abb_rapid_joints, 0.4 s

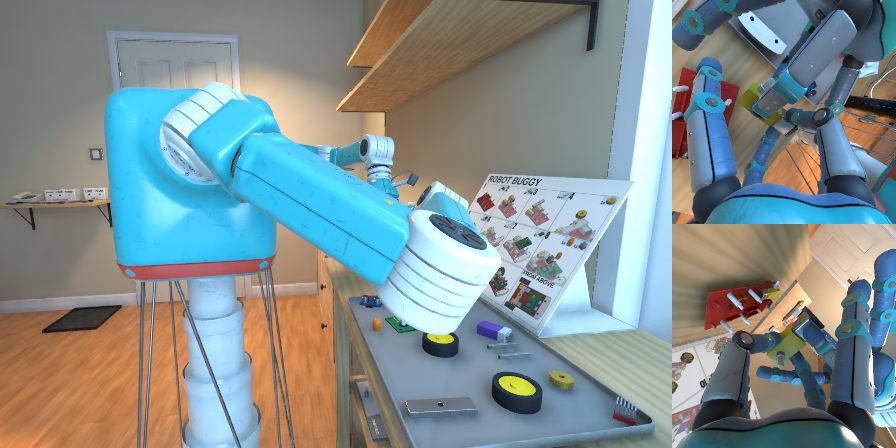R joints 44 48 -49 112 98 -39 -34, 421 -39 945, 9 91 -41, 10 40 91, 16, tips 0 -13 122, 83 0 119, 0 16 123, -75 0 122. L joints 78 32 -65 104 -91 72 -15, 390 -24 949, -7 -41 -91, -14 -90 42, 11, tips 0 12 123, 81 0 119, 0 -12 123, -80 0 120. Torso joints 427. Base. Camera 63 -761 1111, 27 95 -17, 96 -27 -1
T_ROB_R: MoveAbsJ [43.9,48.4,-48.5,112.4,98.3,-39.0,-34.0], vmax, fine, tool0;
T_ROB_R: g_MoveTo 15.5;
T_ROB_R: Set_thumb [0.0,-13.3,122.2];
T_ROB_R: Set_index [82.7,0.0,119.0];
T_ROB_R: Set_middle [0.0,15.6,122.6];
T_ROB_R: Set_ring [-75.1,0.0,121.9];
T_ROB_L: MoveAbsJ [77.8,32.4,-65.3,103.8,-90.7,72.1,-15.0], vmax, fine, tool0;
T_ROB_L: g_MoveTo 11.2;
T_ROB_L: Set_thumb [0.0,12.5,122.6];
T_ROB_L: Set_index [81.1,0.0,119.3];
T_ROB_L: Set_middle [0.0,-12.1,123.1];
T_ROB_L: Set_ring [-80.4,0.0,119.9];
Set_torso [427.5];
Set_base [0.0,0.0,0.0];

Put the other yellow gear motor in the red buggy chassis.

T_ROB_R: MoveAbsJ [43.8,48.4,-48.5,112.3,98.3,-39.1,-34.1], vmax, fine, tool0;
T_ROB_R: g_MoveTo 23.4;
T_ROB_R: Set_thumb [0.0,-18.2,121.7];
T_ROB_R: Set_index [82.9,0.0,118.5];
T_ROB_R: Set_middle [0.0,20.2,122.4];
T_ROB_R: Set_ring [-75.2,0.0,121.8];
T_ROB_L: g_MoveTo 0.0;
T_ROB_L: Set_thumb [0.0,-12.5,103.7];
T_ROB_L: Set_index [76.2,0.0,121.8];
T_ROB_L: Set_middle [0.0,23.1,91.9];
T_ROB_L: Set_ring [-78.7,0.0,120.8];
